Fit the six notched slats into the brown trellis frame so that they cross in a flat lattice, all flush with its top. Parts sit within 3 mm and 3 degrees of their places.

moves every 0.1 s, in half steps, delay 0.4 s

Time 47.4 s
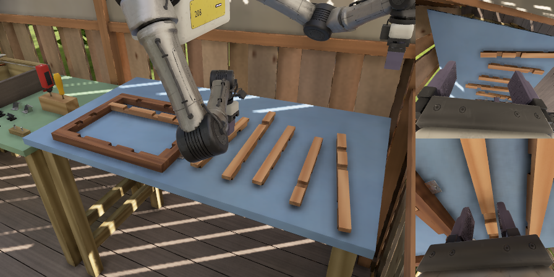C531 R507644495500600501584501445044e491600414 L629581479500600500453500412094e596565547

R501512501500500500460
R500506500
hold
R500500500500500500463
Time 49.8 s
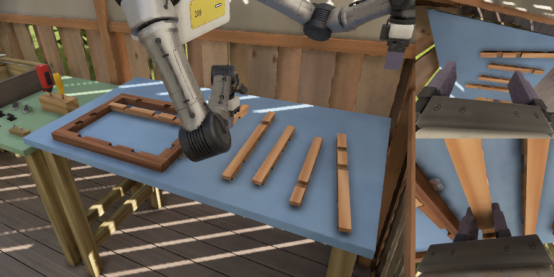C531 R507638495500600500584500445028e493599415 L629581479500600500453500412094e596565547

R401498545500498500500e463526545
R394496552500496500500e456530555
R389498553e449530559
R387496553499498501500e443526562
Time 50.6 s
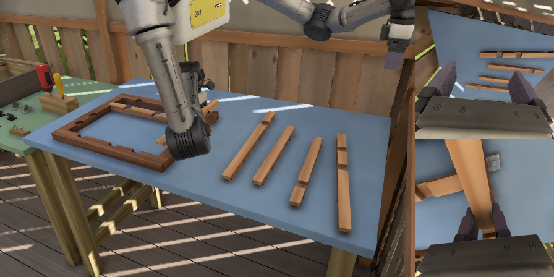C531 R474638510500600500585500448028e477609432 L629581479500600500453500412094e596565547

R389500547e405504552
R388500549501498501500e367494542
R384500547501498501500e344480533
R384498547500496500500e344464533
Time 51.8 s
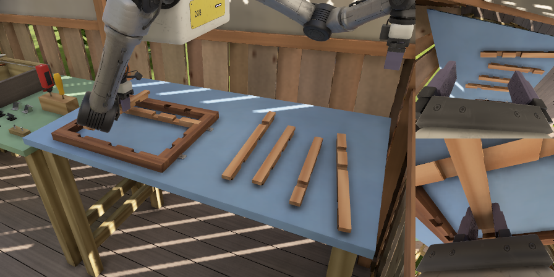C531 R404637541499600500588500453028e410597460 L629581479500600500453500412094e596565547

R499500501
hold
hold
R500512500
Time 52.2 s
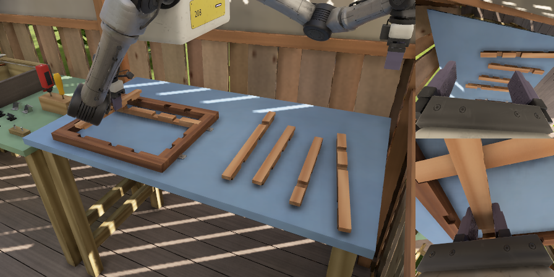C531 R399638543499600500589501453028e409596462 L629581479500600500453500412094e596565547

R500522500
R500528500
R499528501
R499526501
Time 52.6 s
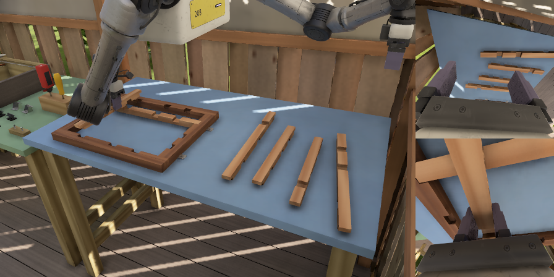C531 R399639543499600500589501453028e409596462 L629581479500600500453500412094e596565547

R500522500
R500518500
R500514500
R500512500
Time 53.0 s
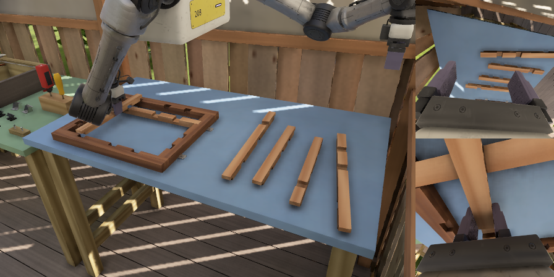C531 R399645543499600500589501453028e410597462 L629581479500600500453500412094e596565547

R501514501501500499500
R500514503
R500512503
hold
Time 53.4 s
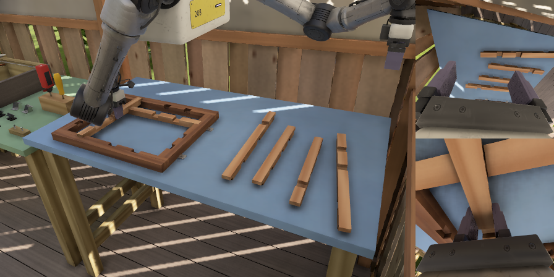C531 R399648543499600500588501453028e411597463 L629581479500600500453500412094e596565547

R500506500
hold
hold
R500506500500500500516
hold
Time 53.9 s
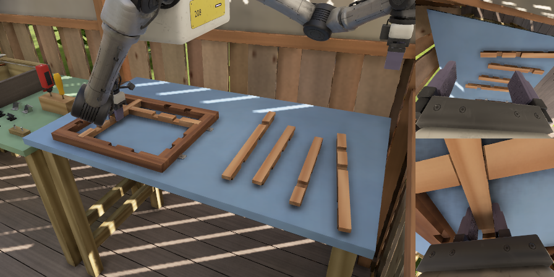C531 R399650544500600501589500453028e411597463 L629581479500600500453500412094e596565547

hold
hold
hold
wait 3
R500492500
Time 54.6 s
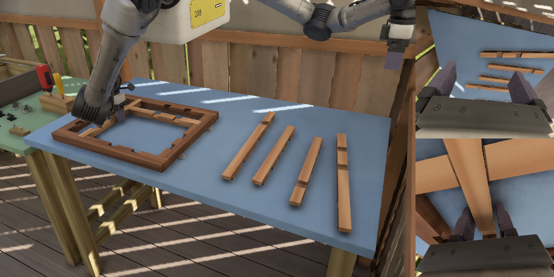C531 R399651544500600501589500453044e411597463 L629581479500600500453500412094e596565547

R501482501
R501464499e497500497
R504452496e496498493
R517448486e497500486
R533450479e487496476
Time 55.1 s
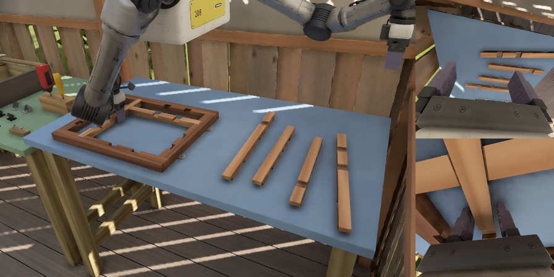C531 R399649544500600501588500453044e411597463 L629581479500600500453500412094e596565547

R557466466499498499500e489498466
R575484457
R595498445500498500500
R608502438500496500500
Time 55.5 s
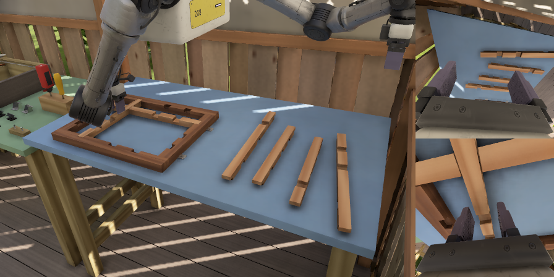C531 R403638541500600501589501454044e409597459 L629581479500600500453500412094e596565547

R615502434e554528447
R615502434499498499500e558528448
R616500433499496499500e557524449
R614498430e557520449
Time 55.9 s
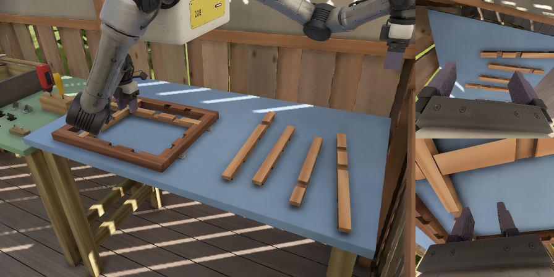C531 R422636530499600501590501455044e414600449 L629581479500600500453500412094e596565547

R614498433500498500500e558516451
R612502434500496500500e561512454
R612504437e564510457
R613504438499498499500e565508458
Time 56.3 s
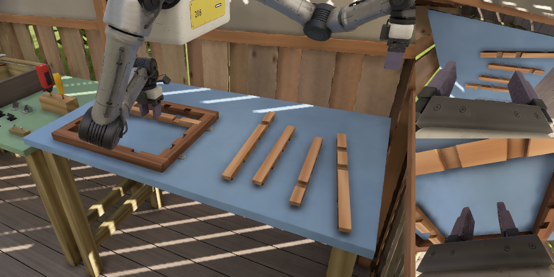C531 R446636516500600501591501457044e426605438 L629581479500600500453500412094e596566547

R615502437499498499500e567504459
R615502434500496500500e572500454
R615502431e582496447
R618502431499498499500e581490448
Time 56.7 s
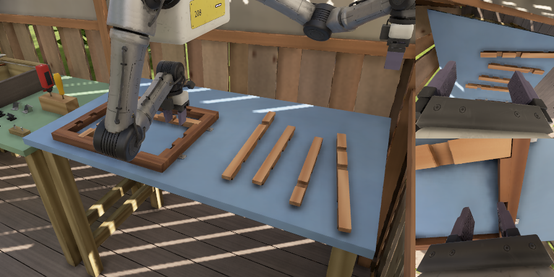C531 R470636502500600501591501460044e439607428 L629581479500600500453500412094e596565547

R616500433499498499500
R613498436500496500500
R611500436
R611500436500498500500
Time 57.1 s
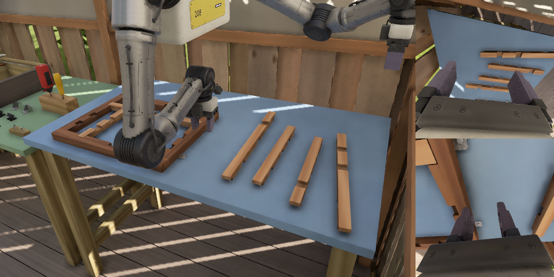C531 R495637488500600500592500462044e456607418 L629581479500600500453500412094e596565547

R612502434499496499500
R612502434
R612500434500498500500
R612498434500498500500
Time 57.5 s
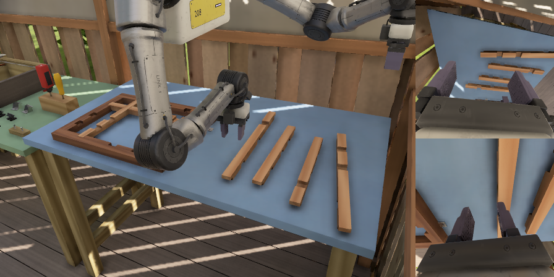C531 R519637474499600500593501464044e470603410 L629581479500600500453500412094e596565547

R615496434501496499500
R615496434
R611496436499498499500
R605498438499498499500
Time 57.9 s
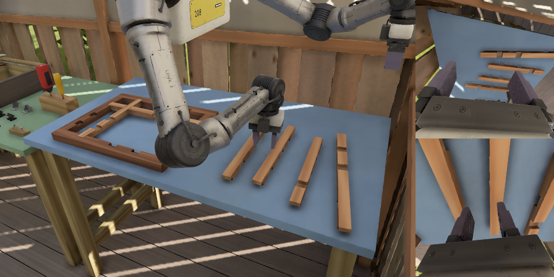C531 R544637460499600500594501466044e483597405 L629581479500600500453500412094e596565547

R592500448
R574504458500498500500
R548502472
R526502483499498499500
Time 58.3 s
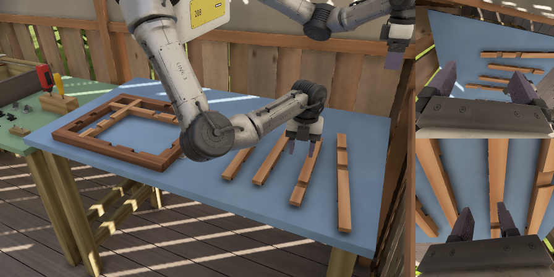C531 R567636446499600500595501468044e498591403 L629581479500600500453500412094e596565547

R510500493
hold
hold
hold
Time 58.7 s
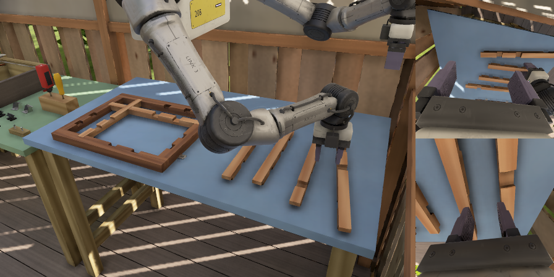C531 R579636439499600500595501469044e505587404 L629581479500600500453500412094e596565547

R510506499
R520512494
R534516489
R543518486
R540522489
